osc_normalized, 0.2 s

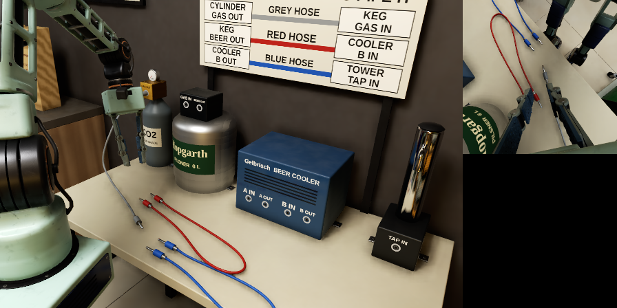R 463 59 936, -23 -25 -94, -74 67 0, 31. Base. Camera -338 -428 1358, 88 24 -41, 27 -96 3

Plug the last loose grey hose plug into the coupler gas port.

[-0.004, -0.005, -0.050, -0.002, -0.002, -0.006, 0.56, 0.000, 0.000, 0.000]
